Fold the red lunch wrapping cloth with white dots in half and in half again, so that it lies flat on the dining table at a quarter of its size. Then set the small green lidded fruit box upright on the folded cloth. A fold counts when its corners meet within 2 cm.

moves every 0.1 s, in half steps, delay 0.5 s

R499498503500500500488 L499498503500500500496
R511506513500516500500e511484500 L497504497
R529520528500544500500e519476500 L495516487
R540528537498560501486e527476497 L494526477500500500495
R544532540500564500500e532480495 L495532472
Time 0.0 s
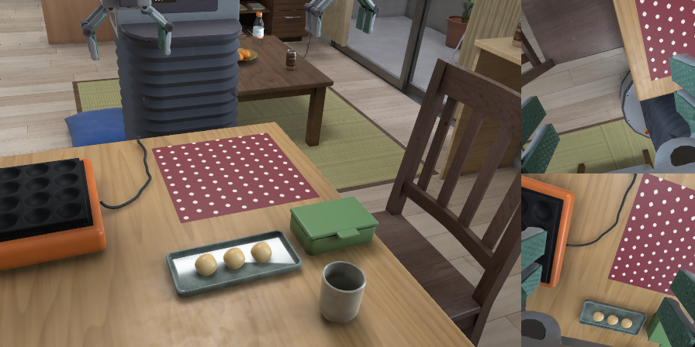C532 R446578463501600500593499537112e352535497 L547576508500600500407500463112e585534600

R542532540499564498483 L494534470500500500494
R542532542499564498500 L491536469
R542532542500564500484 L489536468497500499494
R542532540500564500500 L491538467
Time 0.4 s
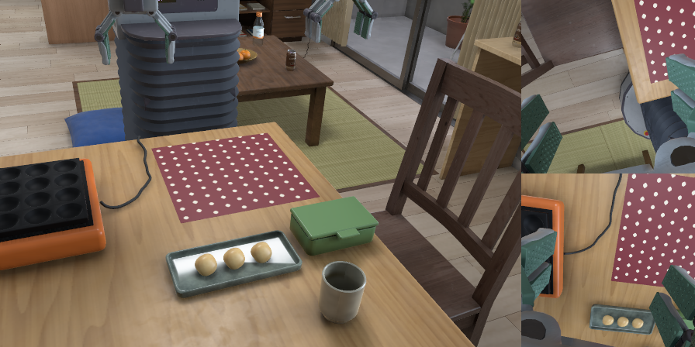C532 R452583468500600500599500510093e355531497 L546580505500600500407500463103e585535598

R542532540499566498483e542490494 L493538468500500500495
R542532540499566498500e547490494 L491538469
R542530542499564498490 L491538469498500501494
R542532542499566498500 L493538467
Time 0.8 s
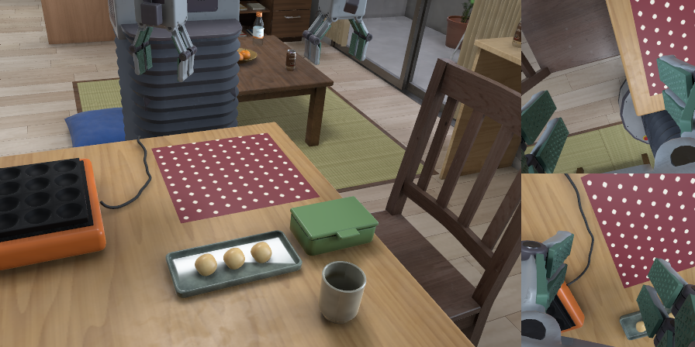C532 R462590477500600500592500462068e362529496 L544588498500600500407500463091e583537591

R544530542499566498500 L492538465499500498495
R544532542500568500500 L490540465e480512462
R544532542500568500500 L490540465498500501494e478508461
R545530544499568498500 L490538465498500501500e478514461
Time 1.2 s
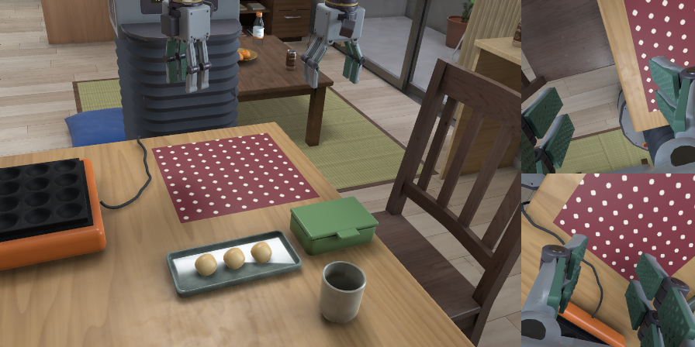C532 R472598485500600500562500422045e372527494 L543598490500600500407500463079e580540584

R542530542499568498500 L491538467498500501495
R544530540499568498500e561496506 L491538467
R544532542499568498500 L490540465499500498494
R542530542497568499500 L490538465
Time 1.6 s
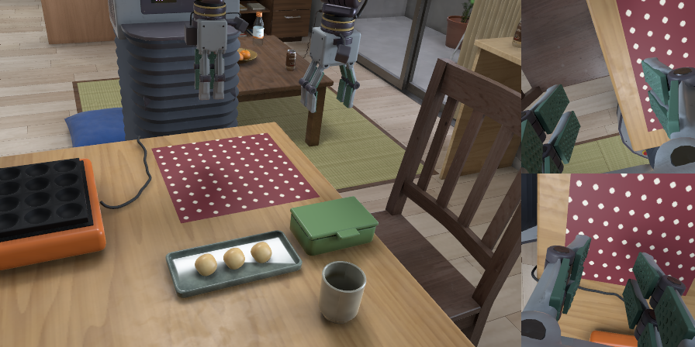C532 R482606494499600500515500401046e383526494 L541607482500600500407500463068e576542576

R542532540499568498500 L491538467498500501496
R544532540499566498500 L493534468
R544534542499562498500 L493532473499500498497
R548538547499554498500 L491526475
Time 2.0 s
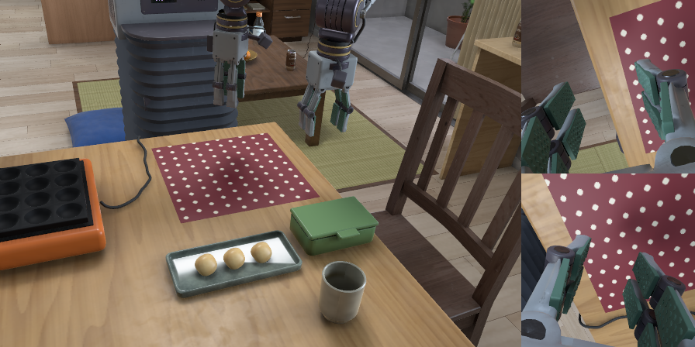C532 R494615505499600500458500409046e397525495 L539618473500600501407500463056e572546569

R551542548499548498500e572514524 L493522479497500499497
R542538542499538498500 L494518483498500501500
R530526530499526498500 L496514489
R514510514499514498500 L494506496
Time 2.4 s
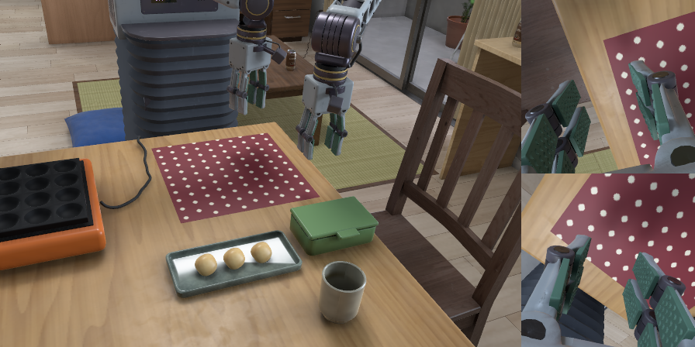C532 R503622513499600500423499436046e410526498 L538625467500600501407500463049e566551562

R501500504 L496498499
hold
hold
hold
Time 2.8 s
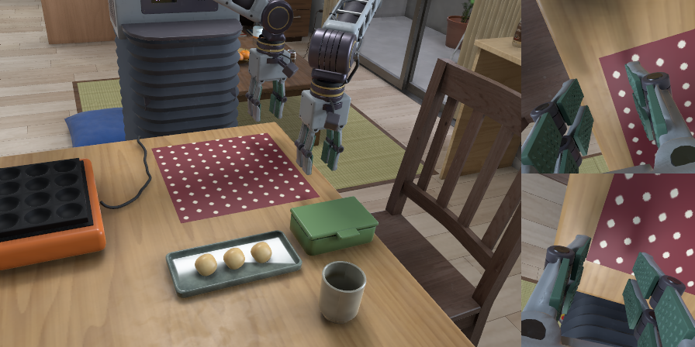C532 R513630522499600500408499461046e423529502 L537631463500600500407500463046e563554559

hold
R498496501 L496494501
R496494501 L496492501
hold
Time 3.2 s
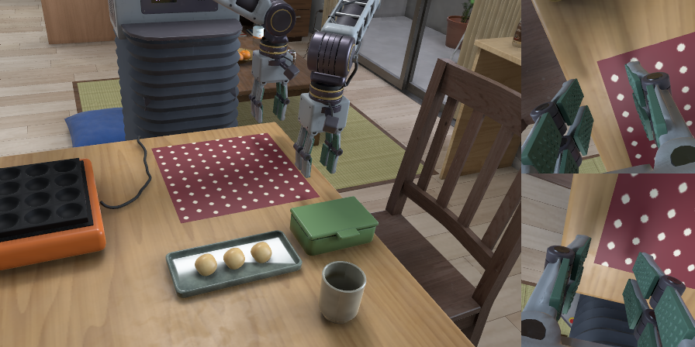C532 R513631522500600500407500463046e424529503 L537631462500600500407500463046e563555559

hold
R498502501500500500480 L499502503500500500480
R499522503 L498522501
R501544504 L497544499e487520488
R501554504e511522500 L496554499e485524486
R499550504e517530500 L497548499e487526488
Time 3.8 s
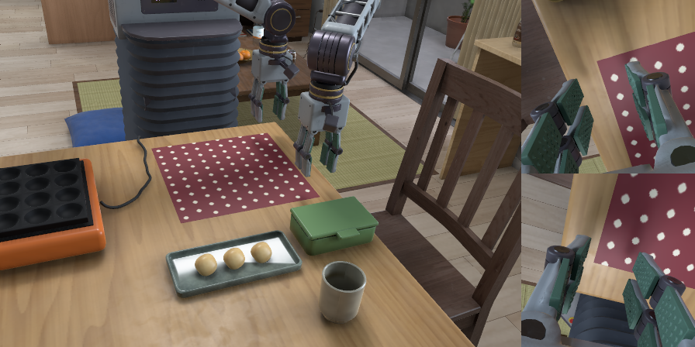C532 R513630522500600500407500463046e424529503 L536630462500600500407500463046e563554559

R499538503 L499538503
R497528503 L497530503
R496514501 L497514503
L499510503
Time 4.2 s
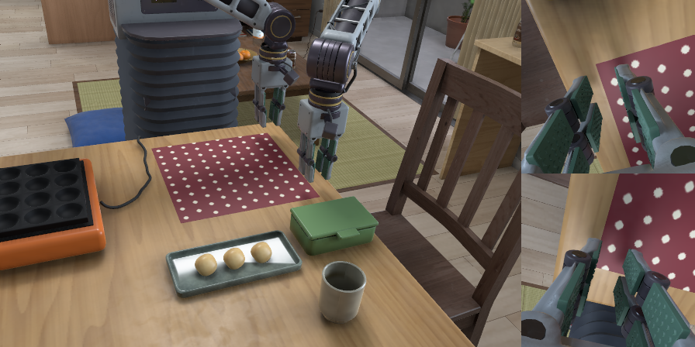C532 R514638522500600500407500463026e427533503 L536638462500600500407500463026e561558557

hold
hold
R494510502499500498494 L496510501501500497494
R492510501499500498487 L494510500501500497487
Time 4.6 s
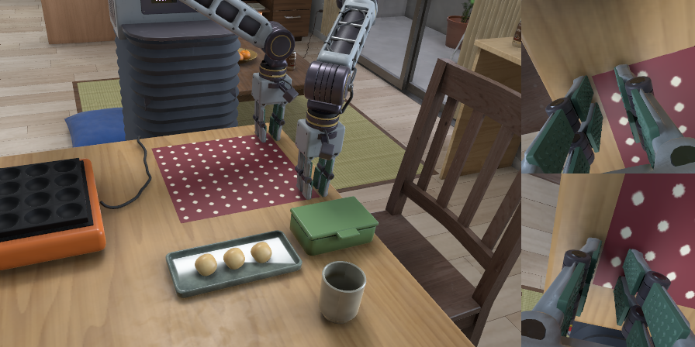C532 R514645523500600500407500463026e429536503 L536645462499600500407499463025e561561557

R491510499 L494510500
R493508498502500499492 L496508501501500497493
R491508499502500499494 L494508502501500497494
R492506501 L494504500
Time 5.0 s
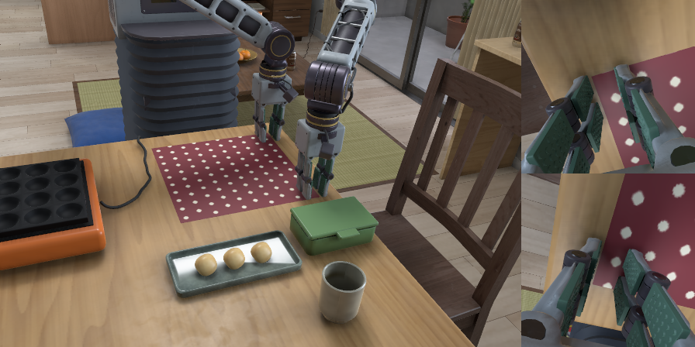C532 R514645523500600499407500463025e429536503 L536645462499600500407499463025e561561557

R492504501499500498495 L494504502502498499495
R491502499 L494502500
R491502499 L494502500
R492502501 L494500502
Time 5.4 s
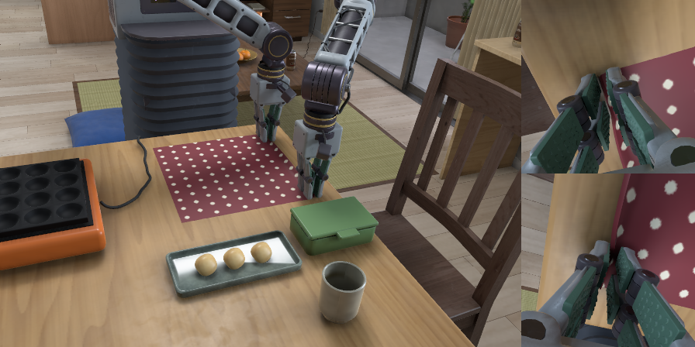C532 R512645522499600500407499463003e427536502 L535645461500600499407499463003e560561556

hold
L497500503
hold
hold
